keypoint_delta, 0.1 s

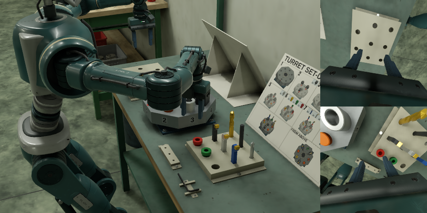R 82 660 1170, 0 100 0, 90 0 -44, 50. L -101 586 1692, 0 100 0, -95 0 -33, 61. Base. Camera 798, -2 47 88, 100 4 0

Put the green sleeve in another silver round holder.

R523526452501500498501500498 L500500500500500500500500500 B500500500
